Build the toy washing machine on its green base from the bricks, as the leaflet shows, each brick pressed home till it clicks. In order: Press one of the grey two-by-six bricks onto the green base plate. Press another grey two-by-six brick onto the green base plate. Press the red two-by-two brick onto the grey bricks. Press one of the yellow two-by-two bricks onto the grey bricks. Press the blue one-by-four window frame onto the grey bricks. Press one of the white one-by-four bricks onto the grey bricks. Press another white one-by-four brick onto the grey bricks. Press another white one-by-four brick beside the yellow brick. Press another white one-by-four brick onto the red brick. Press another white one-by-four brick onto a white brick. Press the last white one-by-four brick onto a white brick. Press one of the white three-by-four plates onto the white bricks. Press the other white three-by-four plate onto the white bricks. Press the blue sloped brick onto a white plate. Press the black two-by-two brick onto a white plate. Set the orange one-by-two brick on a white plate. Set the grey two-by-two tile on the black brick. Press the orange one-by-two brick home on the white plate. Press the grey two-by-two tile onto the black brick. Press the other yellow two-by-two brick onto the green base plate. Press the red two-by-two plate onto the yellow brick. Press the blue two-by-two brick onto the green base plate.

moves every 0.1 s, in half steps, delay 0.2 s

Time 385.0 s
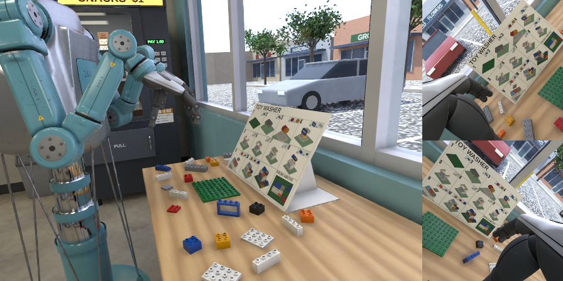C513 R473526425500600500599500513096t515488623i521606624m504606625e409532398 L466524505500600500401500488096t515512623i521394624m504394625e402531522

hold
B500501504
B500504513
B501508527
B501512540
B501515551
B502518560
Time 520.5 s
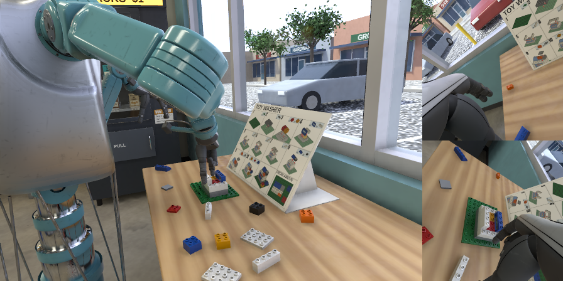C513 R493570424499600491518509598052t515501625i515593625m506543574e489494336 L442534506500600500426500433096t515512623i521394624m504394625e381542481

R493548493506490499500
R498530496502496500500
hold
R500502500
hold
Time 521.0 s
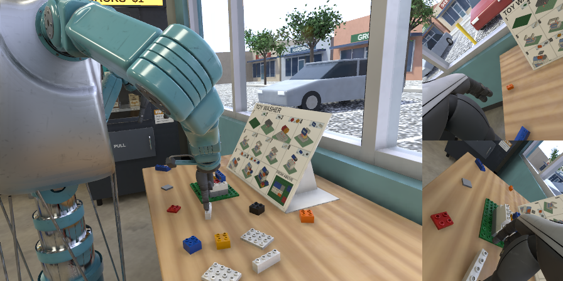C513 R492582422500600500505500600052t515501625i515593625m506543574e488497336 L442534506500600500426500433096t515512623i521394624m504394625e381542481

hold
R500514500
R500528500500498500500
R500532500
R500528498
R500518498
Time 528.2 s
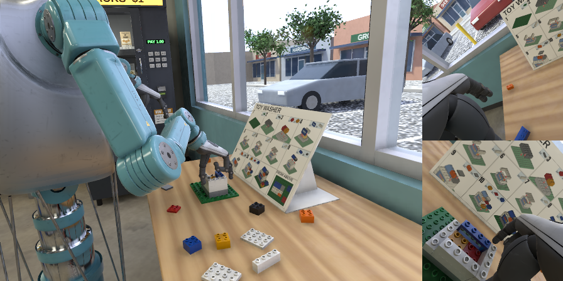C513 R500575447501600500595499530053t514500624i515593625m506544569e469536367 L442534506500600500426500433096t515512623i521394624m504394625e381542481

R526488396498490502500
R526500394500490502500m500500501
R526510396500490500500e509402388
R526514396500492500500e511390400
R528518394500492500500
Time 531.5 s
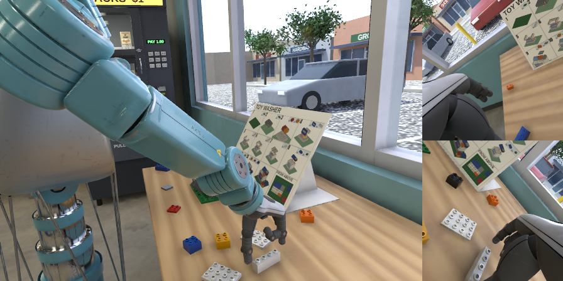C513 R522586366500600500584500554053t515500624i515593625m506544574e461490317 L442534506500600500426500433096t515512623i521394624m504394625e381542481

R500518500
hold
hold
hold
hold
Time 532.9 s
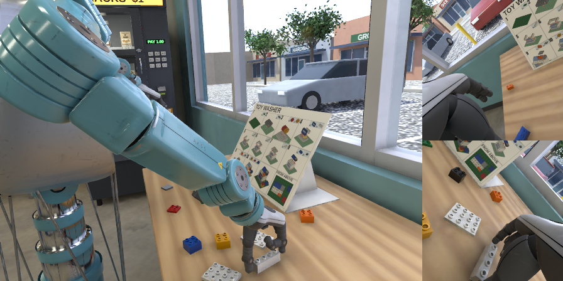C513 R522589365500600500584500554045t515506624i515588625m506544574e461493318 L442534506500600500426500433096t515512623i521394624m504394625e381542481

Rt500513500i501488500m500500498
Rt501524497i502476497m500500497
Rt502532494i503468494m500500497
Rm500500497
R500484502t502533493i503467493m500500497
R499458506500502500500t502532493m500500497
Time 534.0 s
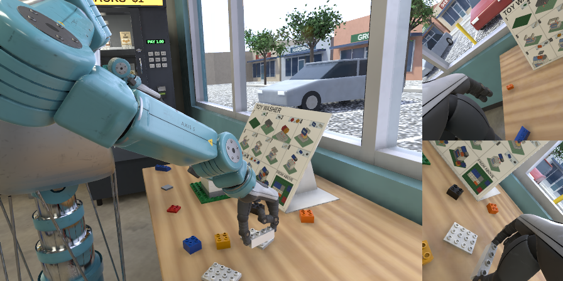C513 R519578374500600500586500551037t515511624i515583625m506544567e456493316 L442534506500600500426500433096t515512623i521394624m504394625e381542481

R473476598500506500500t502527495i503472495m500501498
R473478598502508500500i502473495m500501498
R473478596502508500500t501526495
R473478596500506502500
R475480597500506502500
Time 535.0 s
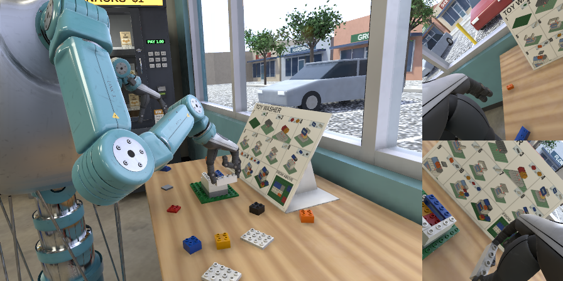C513 R504567429500600500592500539038t515511624i515583625m506545562e461533350 L442534506500600500426500433096t515512623i521394624m504394625e381542481

R471498600500508500500
R473502600500508500500t501527495i502473495e500528609
R473504600500506500500
R476512591500506500500t502528495i503472495
R477524579e490504574
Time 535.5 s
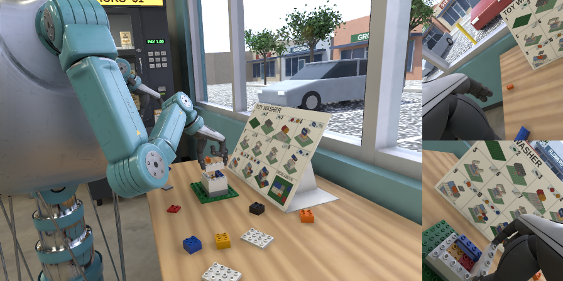C513 R497567456500600500594500533038t515511624i514583625m506545562e460542379 L442534506500600500426500433096t515512623i521394624m504394625e381542481

R484536556502504500500e499498542
R493544525e499500512
R499536506
R500518498t502529495
R500504498i502471495
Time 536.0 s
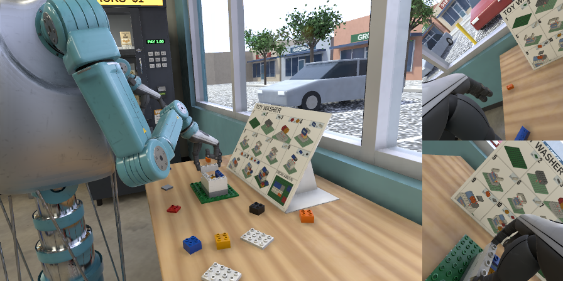C513 R493575468500600500595500530038t515511624i516583625m506545562e459543389 L442534506500600500426500433096t515512623i521394624m504394625e381542481

hold
R500500500
R502502498
R501504492498502502500
R501504492498504502500
R502502496
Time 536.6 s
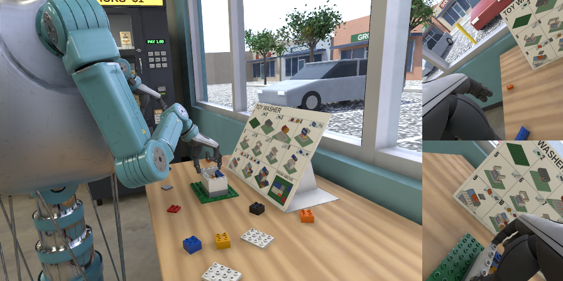C513 R493576468500600500595500530038t515511624i516583625m506545562e459543388 L442534506500600500426500433096t515512623i521394624m504394625e381542481

R502504498
R500506500
R500504500
hold
R500502500
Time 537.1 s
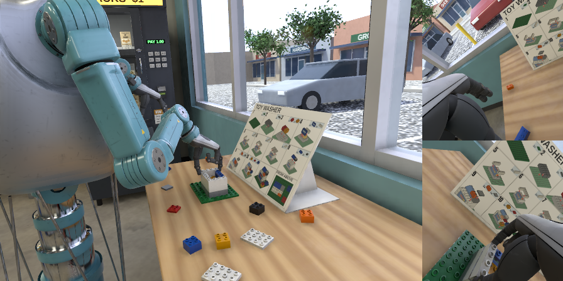C513 R494577467500600499596501529038t515511624i516583625m506545562e459543388 L442534506500600500426500433096t515512623i521394624m504394625e381542481

hold
hold
R500506500
R500512500
R500514498
R500518498
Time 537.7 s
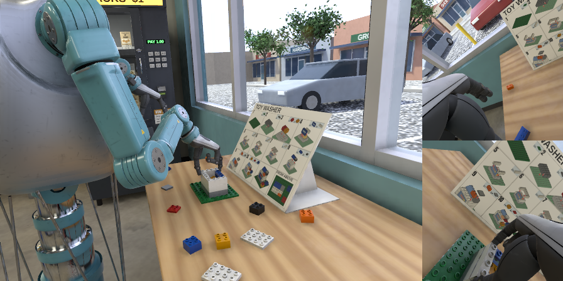C513 R494577467500600500596500529038t515511624i515583625m506545562e458543388 L442534506500600500426500433096t515512623i521394624m504394625e381542481

R500518498
R500520498t504529495i502472495
R500522498
R500520498t503529495
hold
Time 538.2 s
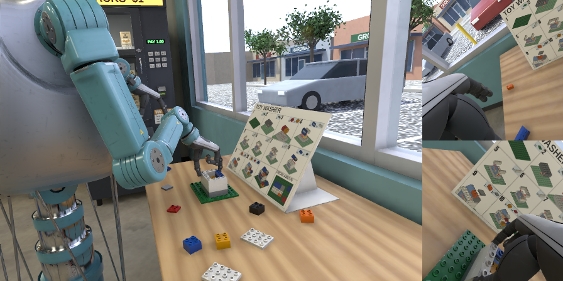C513 R494578467500600500596500529038t514510624i515582625m506545562e458543388 L442534506500600500426500433096t515512623i521394624m504394625e381542481

Rt502528495i503473495
Rt502521498i502480498
R500516498t501507500i501493500
R498514496t501500500i500501500
R498508498t500499500i500501500
R500500498t500498500i500501500
R500494500t500498500i500501500
R500494500t500494500i500505500m500499502
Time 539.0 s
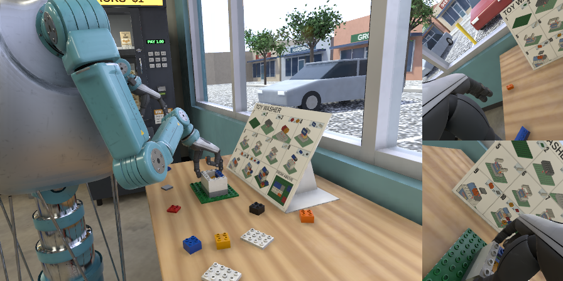C513 R494579467500600499596501529042t514508624i514585625m506545562e458543388 L442534506500600500426500433096t515512623i521394624m504394625e381542481

R500494500t500492500i500510500m500499506
R500494500t500494500i500507500m500499509
R500482500i501503500m500499507
R500468500t501500500m500500506
R500460500
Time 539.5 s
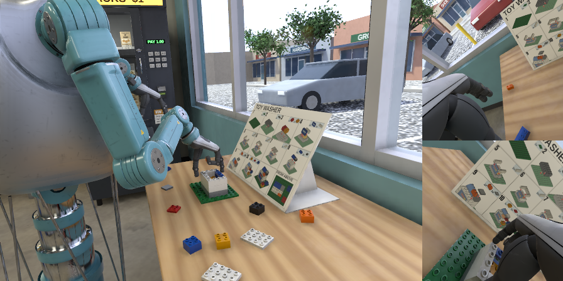C513 R494577466500600499596501529052t514501624i515593625m506543570e458543388 L442534506500600500426500433096t515512623i521394624m504394625e381542481

R500462500
R500478500m500500501
R500494500m500500501
hold
hold
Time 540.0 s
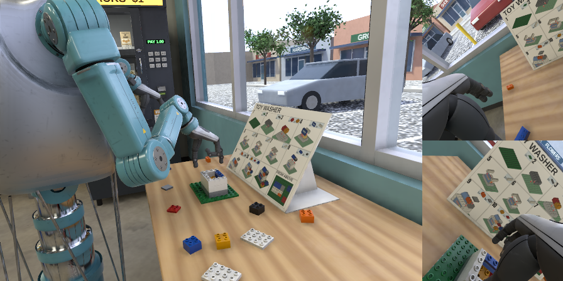C513 R494570466500600499596501529052t515501624i515593625m506543574e459543390 L442534506500600500426500433096t515512623i521394624m504394625e381542481

hold
Rt500497500i500504500
Rt500492500i500509500
Rt500488499i500511499
Rt500490498i500509498
Rt500494499
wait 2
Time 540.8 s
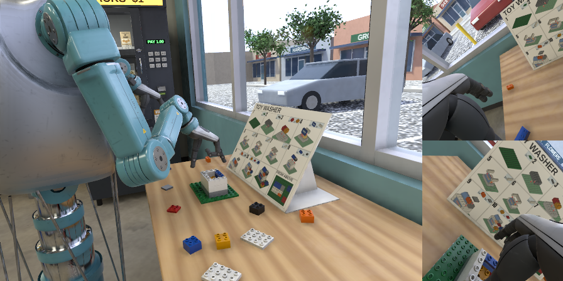C513 R494570466500600499596501529069t515489623i515604624m506543574e459543390 L442534506500600500426500433096t515512623i521394624m504394625e381542481

hold
hold
R519498476500494500500t500505501i500493501
R538498447500488500500t500511501i500487501e529490438
R554496425500486500500t500512501e536482413
R559496417500484500500t500512499i500494499e535474403
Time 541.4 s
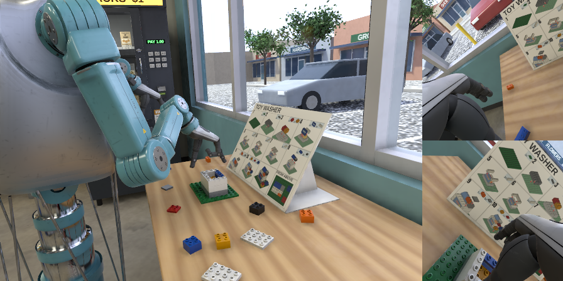C513 R496570463500600499595501532066t515490624i515599626m506543574e462542384 L442534506500600500426500433096t515512623i521394624m504394625e381542481

R560498413500482500500t500511494i500494491
R560498409500482500500t500512487i500491486
R556500405500482500500t501512495i500492498m500500499
R547506404500482500500t500497502i500502500m500501500
R537510401500482500500t500498500i500500496m500500501
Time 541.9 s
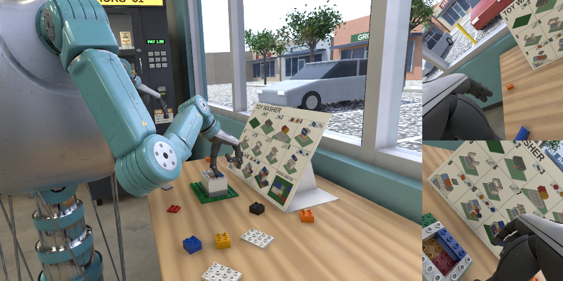C513 R512569440500600499589500546037t516511617i515582616m506543574e470532357 L442534506500600500426500433096t515512623i521394624m504394625e381542481

R526516396500482500500t499501495i500498496m500500501
R516522395500482500500t500512496i501490500m500500498
R510524396500482502500t500500497i500500497m500500499
R506528397500482502500t500501500i500499499
R505530399500482500500t501505499i501494496m500500498
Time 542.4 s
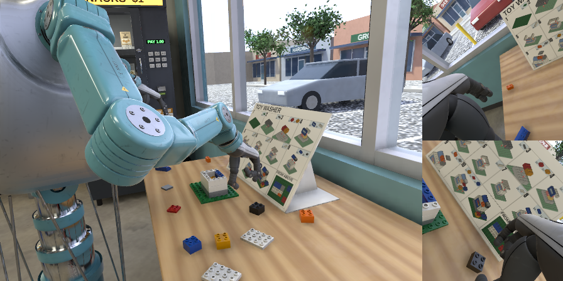C513 R520573413500600500580501561030t515516615i516578617m506544574e469511331 L442534506500600500426500433096t515512623i521394624m504394625e381542481

R503536407500484500500t499498497i499502498m500500501
R503542421500486500500t500501499i500499499m500499500
R501548452500492500500t500504498i500496498m500500498
R499548478t500497498i500504499m500500501
R499530494
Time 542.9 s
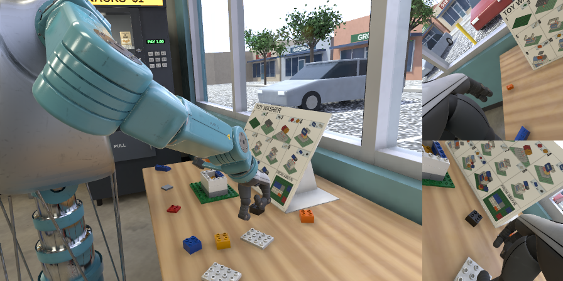C513 R521583389499600500570500572030t515515613i515578613m506543573e469496322 L442534506500600500426500433096t515512623i521394624m504394625e381542481

hold
hold
hold
R502506500
R502512498500500498500
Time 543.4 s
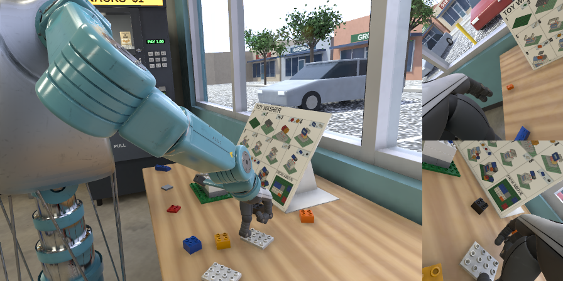C513 R521588387499600500570501572035t515513611i515582612m506544574e469498323 L442534506500600500426500433096t515512623i521394624m504394625e381542481

R502520498
R500526498
R500528500500502500500
R500524500
R500514500
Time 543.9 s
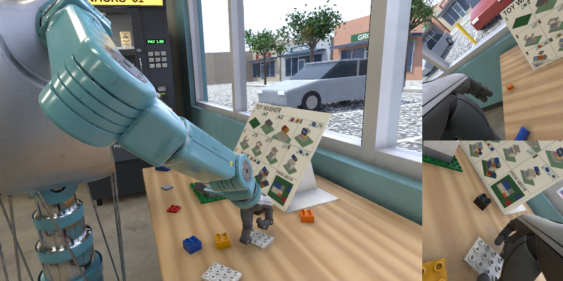C513 R521593387500600500570500571035t515513611i515582612m506544574e468502325 L442534506500600500426500433096t515512623i521394624m504394625e381542481

hold
hold
R500508498t500503497i500497496
R500512498t501508496i501491496
R498514500t501507498i500499500
R500510500t500504499i500497499m500500499
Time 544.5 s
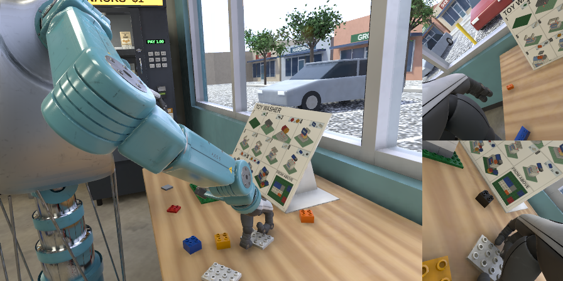C513 R521595387500600500570500571033t515514609i516580609m506544574e468503325 L442534506500600500426500433096t515512623i521394624m504394625e381542481

R498510498t501507499i501495498m500500497
Rt501508498i501492497
Rm500500497
Rt501509498i501491498m500500497
Rm500500497
Rm500500497
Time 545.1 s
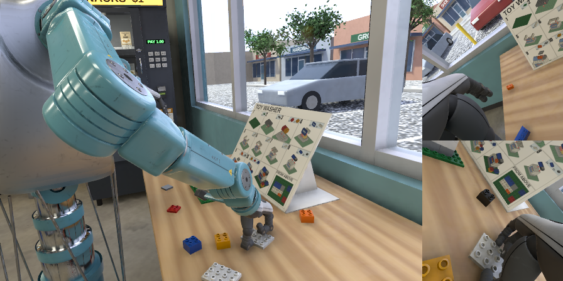C513 R521596387500600500570500571026t515518606i516576607m506544571e468504326 L442534506500600500426500433096t515512623i521394624m504394625e381542481

Rm500500497
hold
Rm500500497
R500504498
R500498498m500500497
R500492500
R500486500
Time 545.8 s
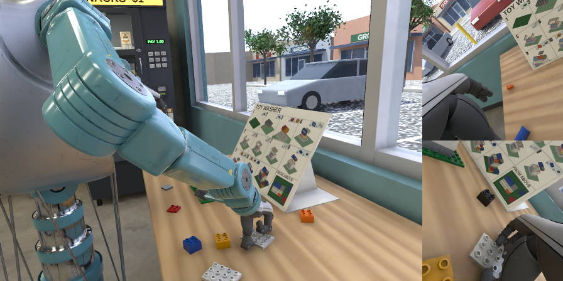C513 R521596387500600500570500571026t516519607i516576607m506544565e468504325 L442534506500600500426500433096t515512623i521394624m504394625e381542481

R500484500m500501499
R500478500
R500462500500498500500
R497444506500496500500
R491444525502484502500
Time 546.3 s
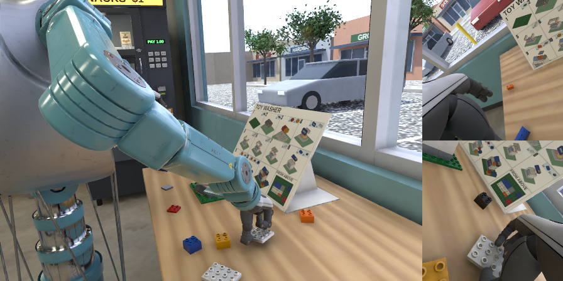C513 R521591387500600500570500571026t516519607i516576608m506545563e468500323 L442534506500600500426500433096t515512623i521394624m504394625e381542481

R485454546504474504500
R481464563503466506500
R476472571503464506500
R477478567503468506500
R481482559503472506500e542488531
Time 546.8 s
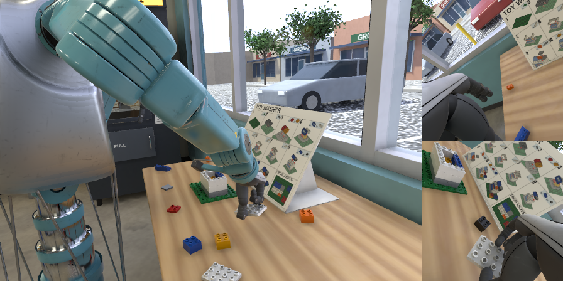C513 R518579396498600501557500582026t516519607i516576608m506545563e478488324 L442534506500600500426500433096t515512623i521394624m504394625e381542481

R482482556502472504500e519518522
R477482565502468504500
R476482573501466506500
R475482579501464508500
R475484579503464506500
